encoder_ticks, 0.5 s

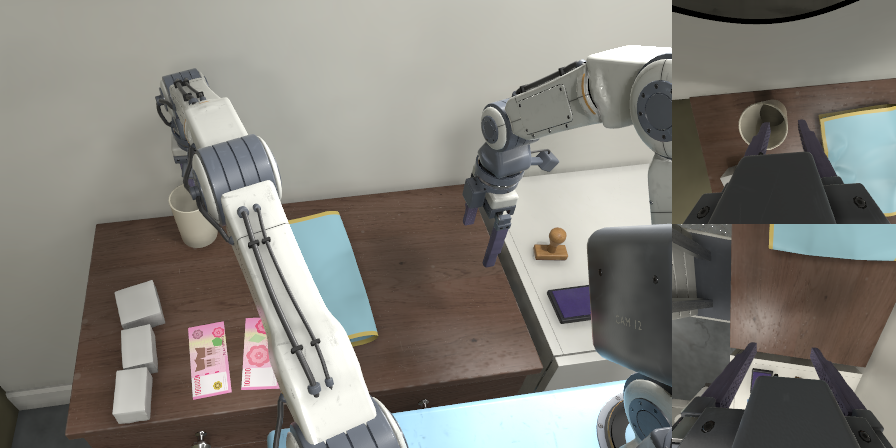R joints -14 24 115 0 41 -80, 654 -99 181, 0 0 -100, 100 7 0, 79. L joints 16 64 47 1 61 -16, 888 351 132, 14 3 -99, 0 -100 -3, 40. Torso joints 694. Camera 75 224 942, 64 -9 -76, -15 -99 0
1894,2321,3354,2044,2517,1133,79,2227,2782,2580,2056,2737,1865,40,694

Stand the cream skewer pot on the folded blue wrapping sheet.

1894,2321,3354,2044,2517,1133,79,2228,2822,2590,2056,2686,1864,40,694
